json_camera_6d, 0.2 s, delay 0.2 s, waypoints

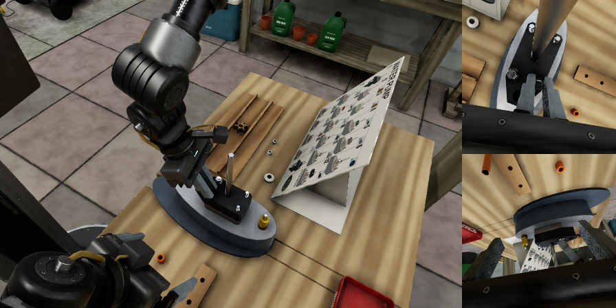R -112 174 467, 31 16 94, -80 -49 35, 110. L -47 73 608, 37 69 62, -32 72 -61, 12. Base. Camera 1468, 5 -63 -77
{"right": {"position": [-0.112, 0.174, 0.467], "rotation": [-0.513, 0.858, 0.028, -0.800, -0.490, 0.347], "gripper": 0.110}, "left": {"position": [-0.047, 0.073, 0.608], "rotation": [0.872, -0.023, -0.489, -0.324, 0.721, -0.612], "gripper": 0.012}, "base": [0.000, 0.000, 0.000]}

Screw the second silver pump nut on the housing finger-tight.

{"right": {"position": [-0.112, 0.172, 0.467], "rotation": [-0.511, 0.859, 0.026, -0.801, -0.487, 0.349], "gripper": 0.110}, "left": {"position": [-0.047, 0.073, 0.608], "rotation": [0.730, 0.175, -0.660, -0.616, 0.587, -0.525], "gripper": 0.000}, "base": [0.000, 0.000, 0.000]}
